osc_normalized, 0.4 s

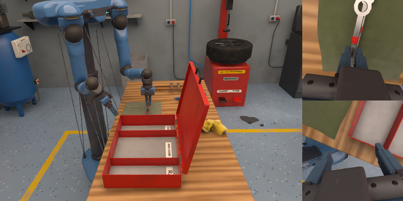R 343 -243 144, 21 39 -90, 88 -47 0, 94. L 399 69 63, 0 1 -100, -87 -49 -1, 13. Base. Camera 1235 -1149 834, -49 74 -45, 84 54 -4

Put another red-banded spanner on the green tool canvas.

[0.000, 0.000, 0.000, 0.000, 0.000, 0.000, -1.00, -0.010, -0.072, -0.100, -0.005, 0.003, 0.000, 0.81, 0.000, 0.000, 0.000]
